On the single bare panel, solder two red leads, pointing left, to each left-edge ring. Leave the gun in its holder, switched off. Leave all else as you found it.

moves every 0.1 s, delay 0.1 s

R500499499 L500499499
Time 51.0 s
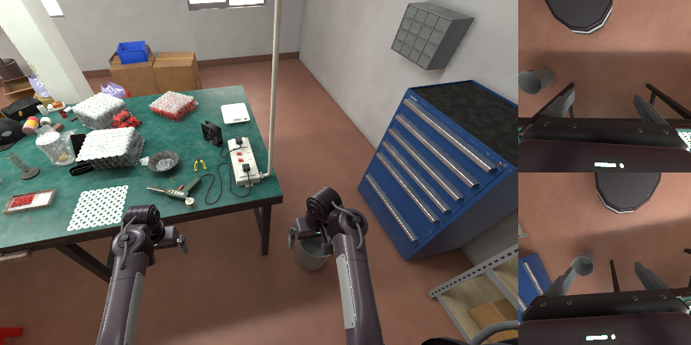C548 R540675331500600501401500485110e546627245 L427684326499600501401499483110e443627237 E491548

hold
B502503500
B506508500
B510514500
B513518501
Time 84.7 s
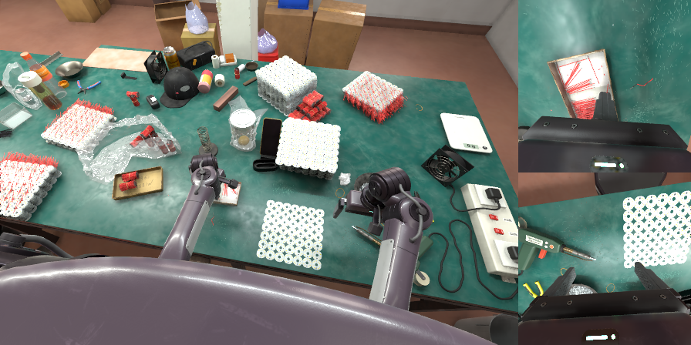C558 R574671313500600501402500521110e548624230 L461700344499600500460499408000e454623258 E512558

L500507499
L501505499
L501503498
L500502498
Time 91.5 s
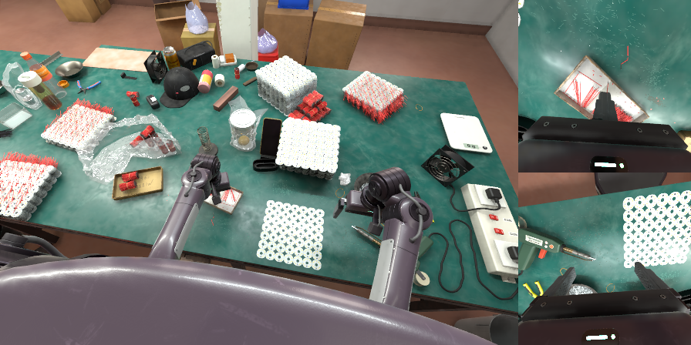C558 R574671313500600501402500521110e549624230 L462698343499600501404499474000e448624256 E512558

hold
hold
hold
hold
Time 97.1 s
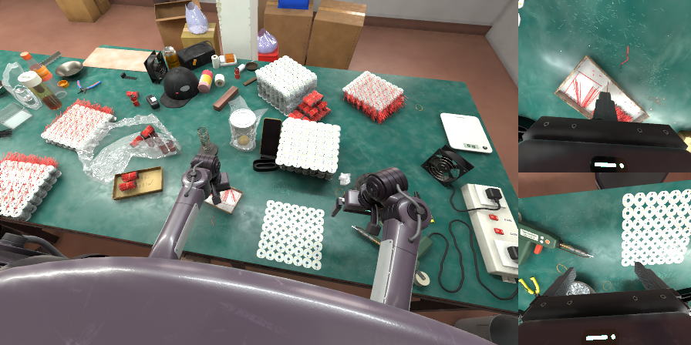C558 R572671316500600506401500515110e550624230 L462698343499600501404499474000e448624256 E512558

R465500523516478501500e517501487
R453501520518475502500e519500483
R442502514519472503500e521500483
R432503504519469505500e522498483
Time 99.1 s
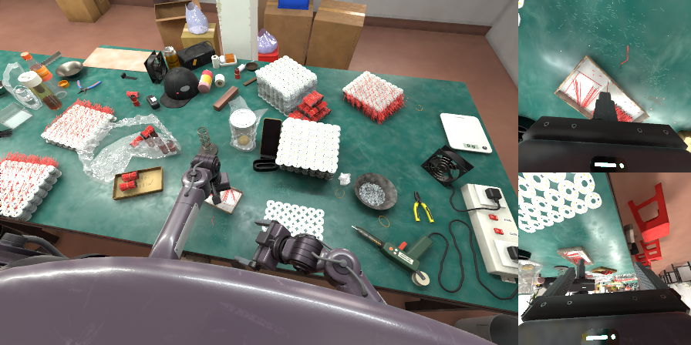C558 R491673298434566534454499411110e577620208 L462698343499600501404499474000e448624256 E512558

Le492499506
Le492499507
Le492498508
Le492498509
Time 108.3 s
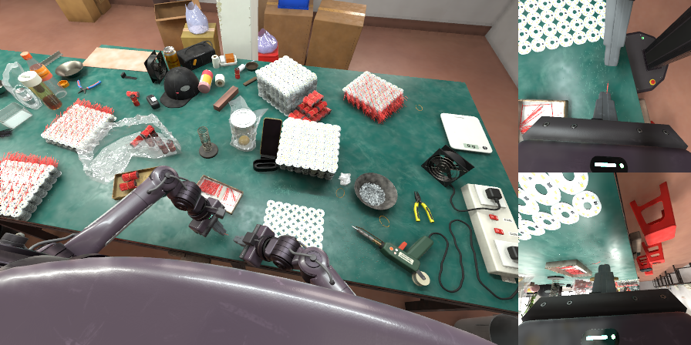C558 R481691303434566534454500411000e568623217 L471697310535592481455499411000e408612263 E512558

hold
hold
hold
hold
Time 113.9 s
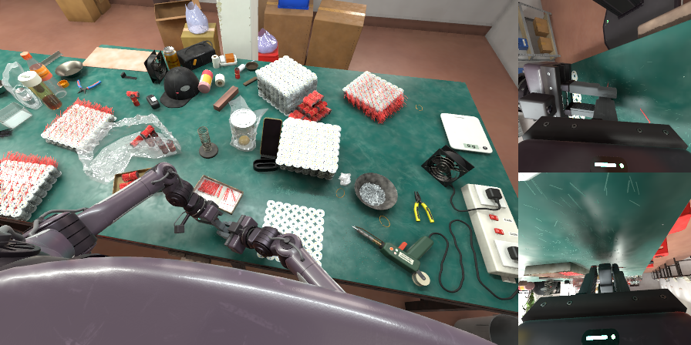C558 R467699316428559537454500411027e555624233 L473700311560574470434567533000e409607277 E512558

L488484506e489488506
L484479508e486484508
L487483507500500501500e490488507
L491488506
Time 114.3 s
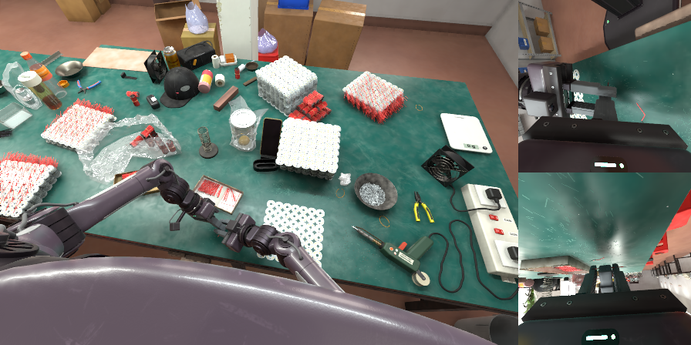C558 R464696317426556538454500411028e554624233 L470696313560574470434567534000e405603278 E512558

hold
hold
hold
hold
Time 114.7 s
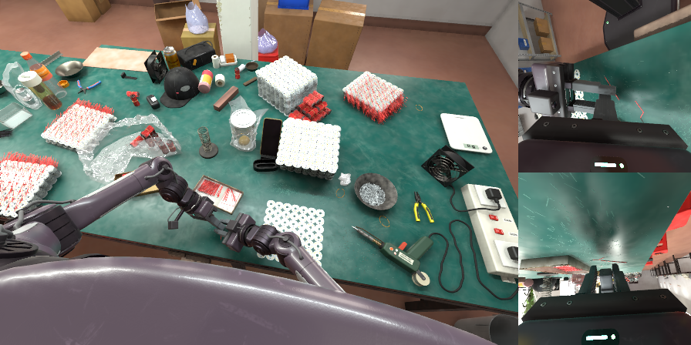C558 R467700315428559537454500411027e555624233 L469694314560575471433567533000e404602279 E512558

hold
hold
hold
L502500499
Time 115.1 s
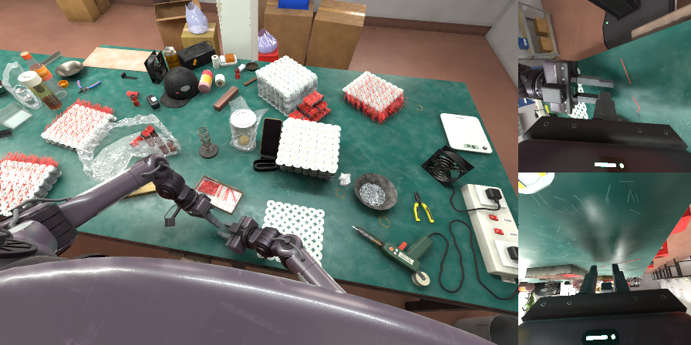C558 R468701315429560537454500411027e555624233 L468693314559575470433566533000e404601279 E512558

R500499499
hold
hold
hold
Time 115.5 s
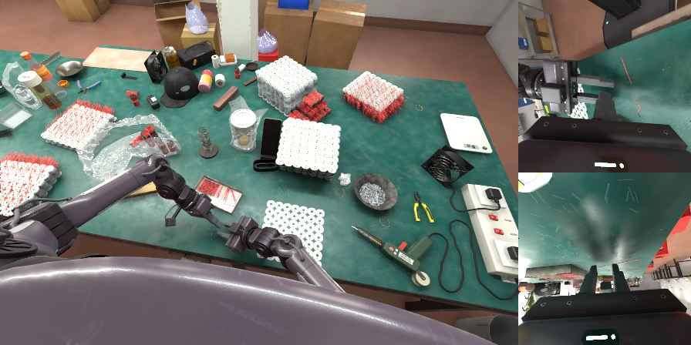C558 R467701315429560537454500411027e555624233 L468693314559575470433566533000e404602279 E512558

hold
hold
hold
hold
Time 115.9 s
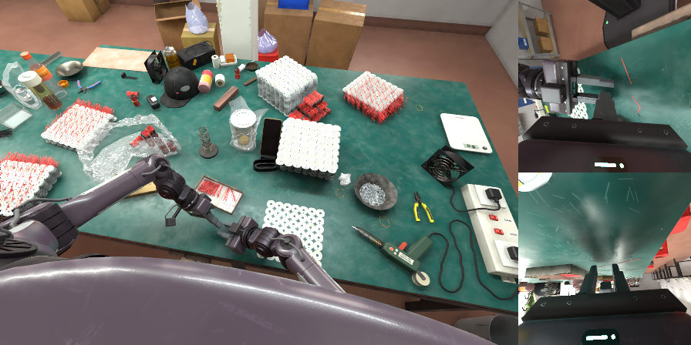C558 R467701315429560537454500411027e555624233 L468693314559575470433566533000e404602279 E512558

hold
hold
hold
hold
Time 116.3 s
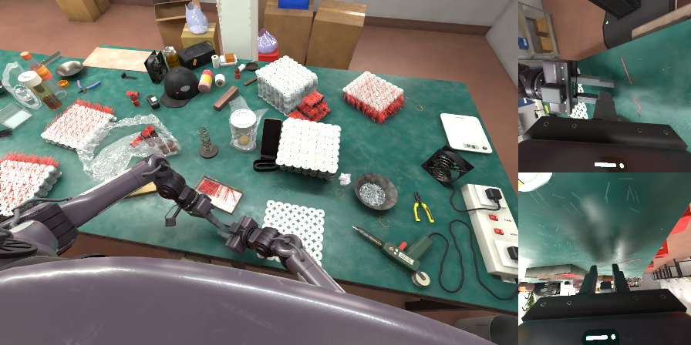C558 R467701315429560537454500411027e555624233 L468693314559575470433566533000e404602279 E512558

hold
hold
hold
hold
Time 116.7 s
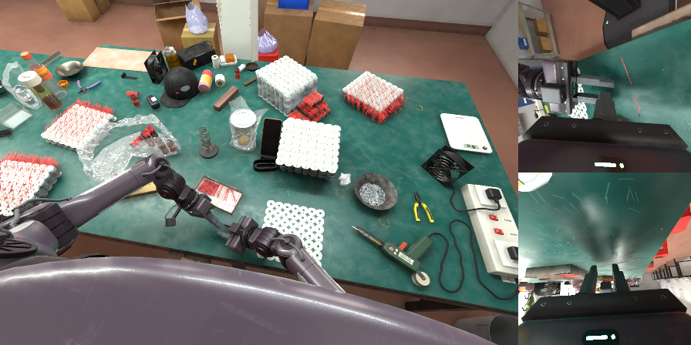C558 R467701315429560537454500411027e555624233 L468693314559575470433566533000e404602279 E512558

hold
hold
hold
hold
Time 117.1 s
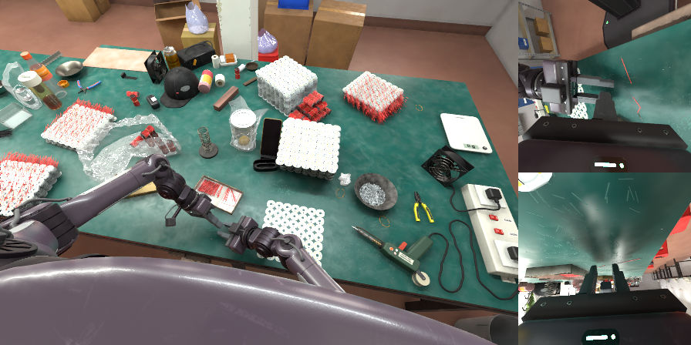C558 R467701315429560537454500411027e555624233 L468693314559575470433566533000e404602279 E512558

hold
hold
hold
hold
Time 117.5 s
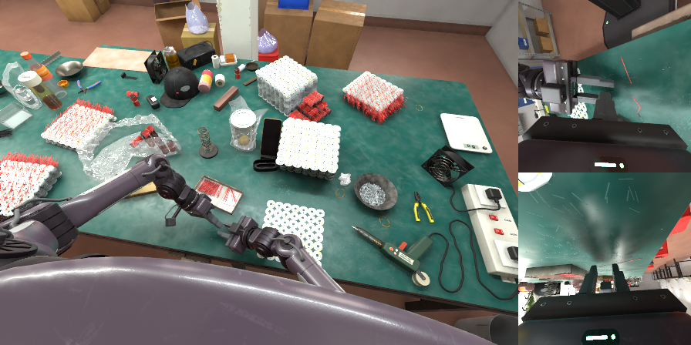C558 R467701315429560537454500411027e555624233 L468693314559575470433566533000e404602279 E512558

hold
hold
hold
hold
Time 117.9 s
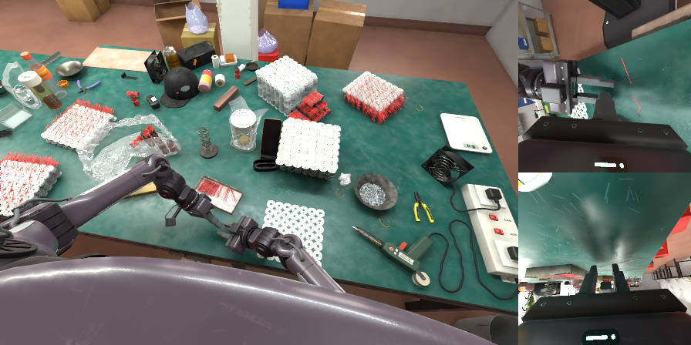C558 R467701315429560537454500411027e555624233 L468693314559575470433566533000e404602279 E512558

hold
hold
hold
hold
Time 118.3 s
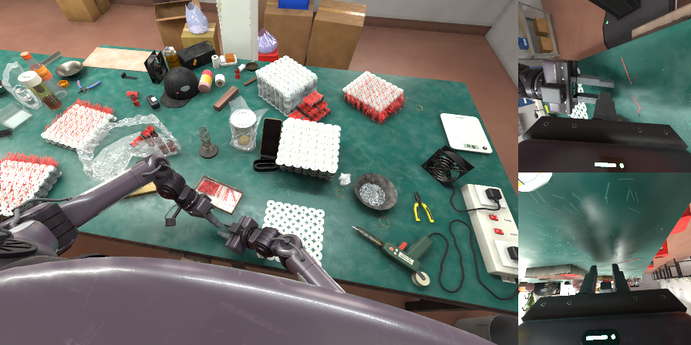C558 R467701315429560537454500411027e555624233 L468693314559575470433566533000e404602279 E512558

R514482491 L500495499
R528466484 L500492499
R534467484 L500490498
R533474488 L501491499501500501540e495494502
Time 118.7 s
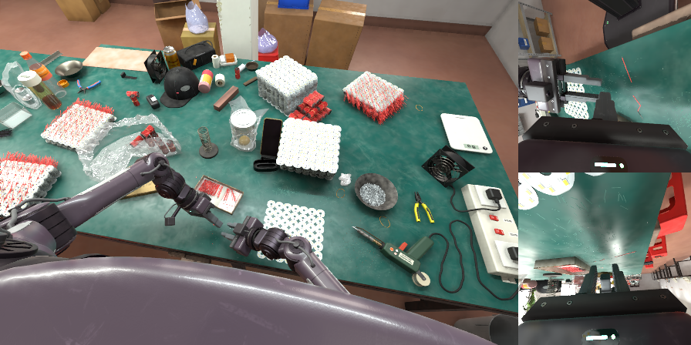C558 R474693312429560537454500411027e562624225 L468692314559575470433566533000e403601278 E512558

R533477490 L501496509504497505540
R533477491 L503501520508493508540
R533476490e522494483 L503502523510492510540
R532478489499501500540 L503501522510492511540
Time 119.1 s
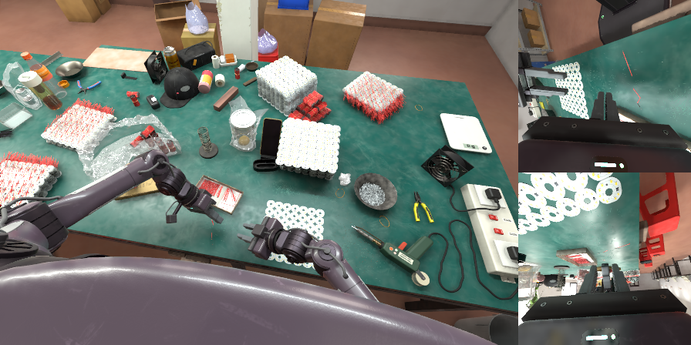C558 R488682308429560537454500411027e574622216 L468690319555580478427560534010e400599278 E512558

R534487493496506500540 L504500522510491511527
R537497498493512500540 L504501523511491511500
R538501500491515499540 L505501522511492511500
R539501499491515499540 L505500521510492511500
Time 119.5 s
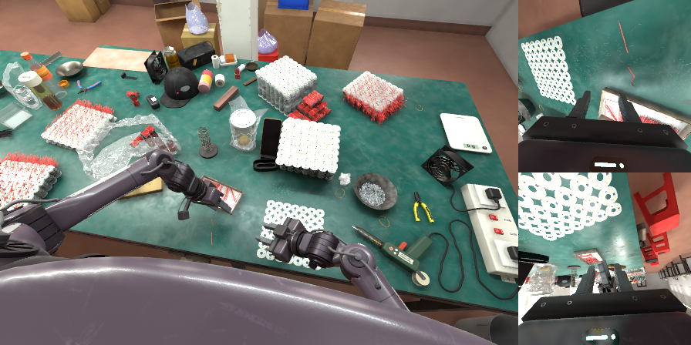C558 R503676305433562540445495416042e581619208 L469691330542591498414541531051e400600277 E512558

R538501499491515499537 L504501522510492511500
R538501499491516499500 L504502522510492511500
R538501499491516499500 L503501522510492511500
R539502499491515499500 L501500522511492511500
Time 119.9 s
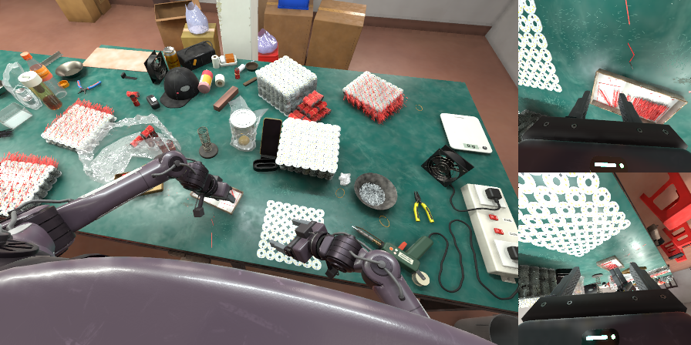C558 R520677305444570545427485434093e584616202 L471692340526595516405521525051e403602278 E512558

R538502498491515499500 L501499522511492511500
R537502498491515499500 L502499520510493510500
R538502498491515499500e501498496 L501504511506495506500
R538500499491515499500 L499509502
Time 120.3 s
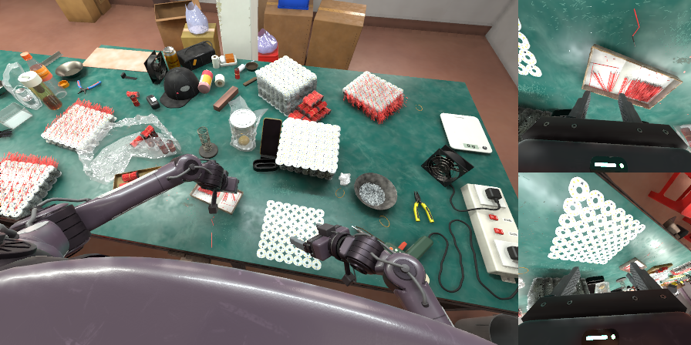C558 R538678305456577547413478455093e587613198 L472692350507594533401502515051e408604280 E512558

R537501499491515498500 L498511499
R537502499491515498500 L499511499
R538502498491515499500 L500507499
R540502497491515499500
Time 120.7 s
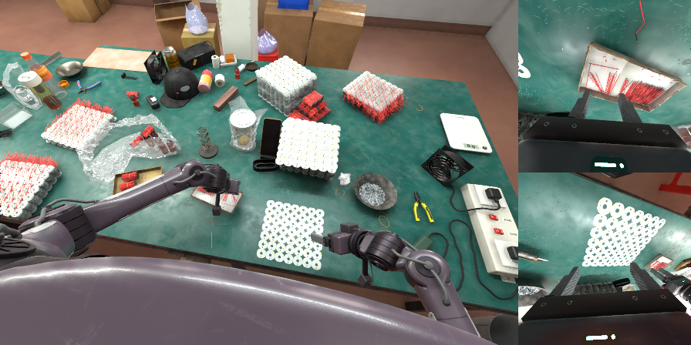C558 R555679305469584544405475480093e588613198 L471697351505594535401500513051e410606281 E512558

R540501497491515499500
R538500497491515499500
R537500497491515498500
R537501497491515498500
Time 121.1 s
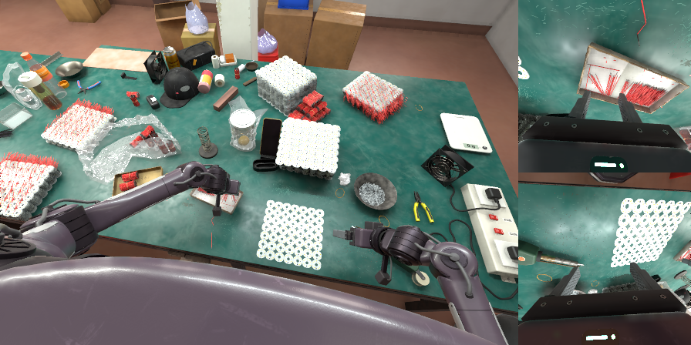C558 R573680304480590538403476507093e590613201 L471698351505594535401500513051e410606281 E512558

R537501496491515499500
R537502496491515499500
R537501496490515499500
R535500496490515499500
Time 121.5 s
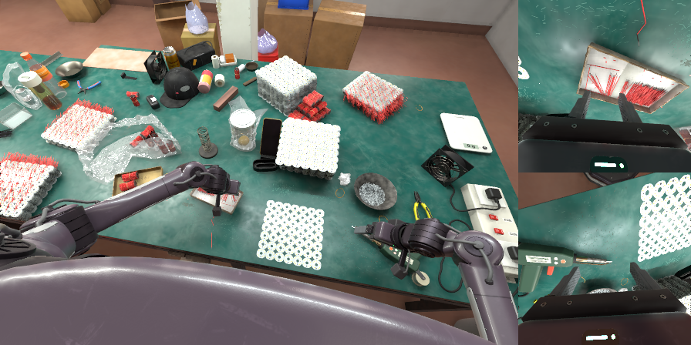C558 R590681303490595529408480532093e592613207 L471698351505594535401500513051e410606280 E512558

R535499497491515499500e516494523
R536500497491515499500e526487523
R536500496491515498500e529483523
R536500494491515498500e526482522
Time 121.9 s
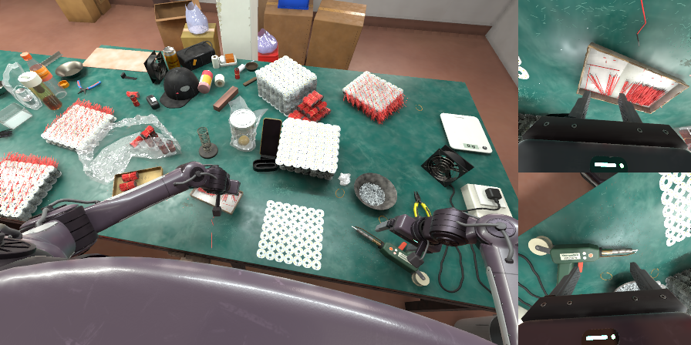C558 R606681302496599516418488556093e600611216 L471698351505594535401500513051e410606280 E512558

R536500495491515499500e523481525
R533500497491514499500e519482527
R519499498495509499500e511489518
R505498499
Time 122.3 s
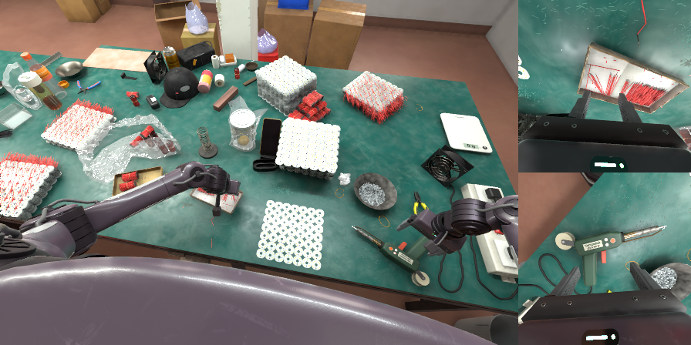C558 R622682300500600502433499574093e610603226 L471698351505594535401500513051e409606280 E512558

R499498499500500500500
hold
hold
R499500499
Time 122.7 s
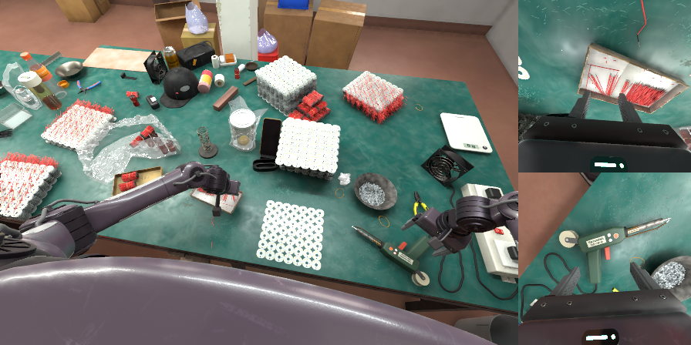C558 R624681300500600501435499576093e611601227 L471698351505594535401500513051e409606280 E512558

hold
R499499499 L499499500
hold
hold
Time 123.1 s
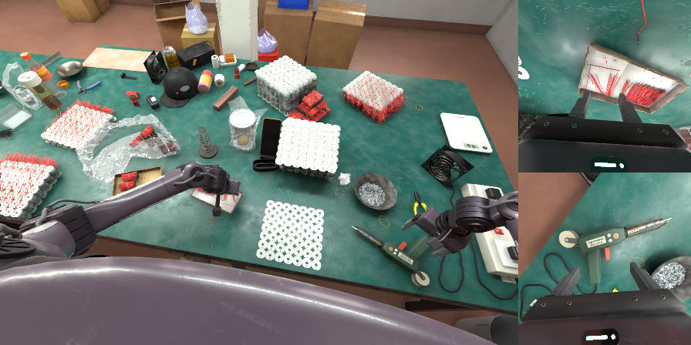C558 R624681300500600501435499576093e610602227 L471698351505594535401500513051e409606280 E512558

hold
L500502501500503500497
L501504502500505500507
L502505501500505500500
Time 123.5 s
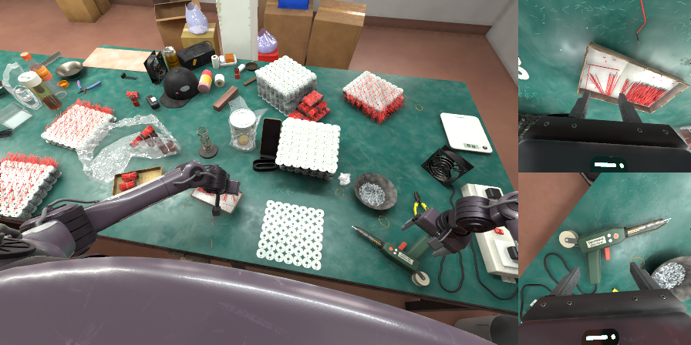C558 R624681300500600501435499576093e611602227 L471698351505594535401500515051e410606281 E512558

L501505500500505500500
L500505500
L500506499
L500506499
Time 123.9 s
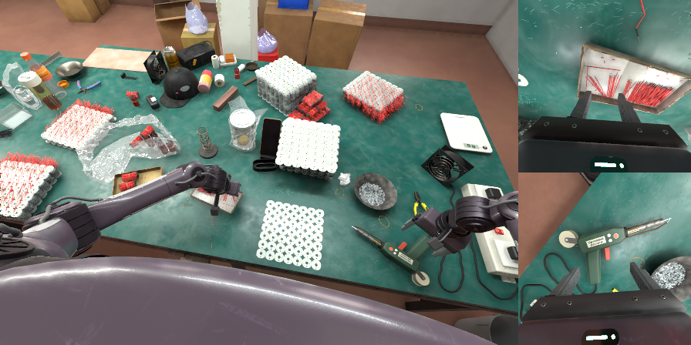C558 R624681300500600501435499576093e611602227 L472701352507594534402500521048e411606282 E512558

L500507499500501500500
L500508499
L499509498
hold
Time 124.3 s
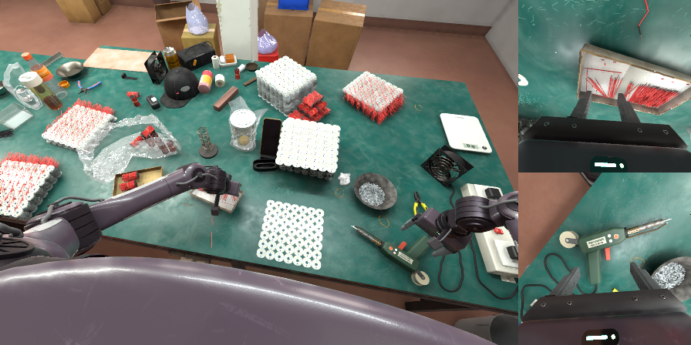C558 R624681300500600501435499576093e611602228 L473701353509593536402501522047e411606283 E512558

L498510495498500502493
hold
hold
hold
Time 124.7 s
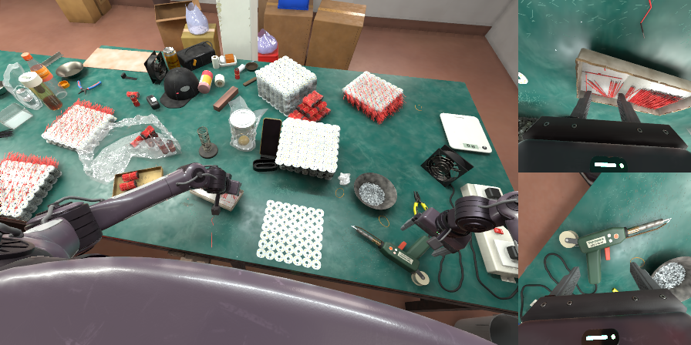C558 R624681300500600501435499576093e611602228 L473701354509593536402502521048e411606283 E512558

hold
hold
L495510495498500503493
hold
